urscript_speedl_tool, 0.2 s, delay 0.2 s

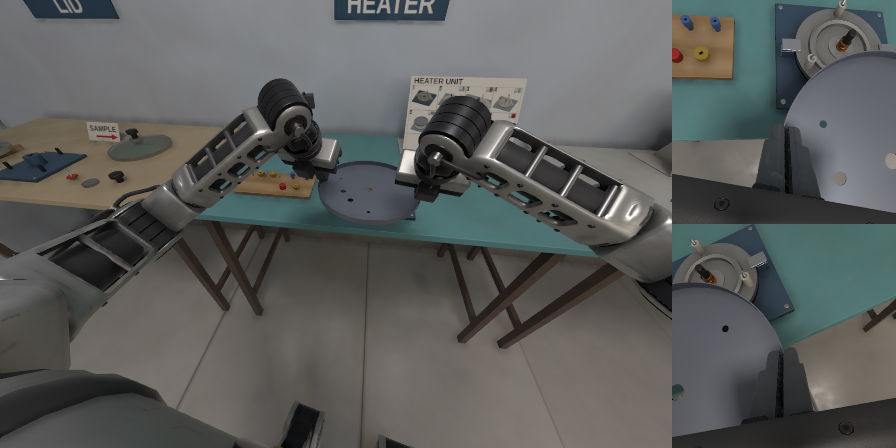R 178 278 381, 19 82 55, 94 1 -34, 2. L -32 278 450, 19 83 53, 94 0 -34, 2. Base. Head 17 44. Camera 1255, 0 70 72, 100 0 0

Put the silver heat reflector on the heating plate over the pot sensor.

speedl(in_tool([0.000, 0.000, 0.000, 0.00, 0.00, 0.00]), a=5) # right
rq_move(255) # right
speedl(in_tool([0.000, 0.000, 0.000, 0.00, 0.00, 0.00]), a=5) # left
rq_move(255) # left
set_base([0.196, 0.000, 0.01])
set_head([0.00, 0.00])
